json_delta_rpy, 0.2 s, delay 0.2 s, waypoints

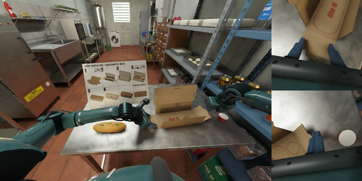R 574 -340 867, 35 -1 -94, 4 -100 3, 0. L 443 -3 837, 40 -58 -71, -83 -56 0, 62. Base. Camera 111 19 1297, 78 17 -60, 21 -98 0

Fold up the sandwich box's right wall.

{"right": {"position": {"x": -6.4, "y": 29.3, "z": 20.0}, "rotation": {"roll": 5.2, "pitch": 1.6, "yaw": -3.2}}, "left": {"position": {"x": -1.4, "y": -0.3, "z": -19.7}, "rotation": {"roll": 2.0, "pitch": 1.4, "yaw": -0.6}}, "base": {"forward": 0.6, "left": 0.1, "turn_left": 0.0}}
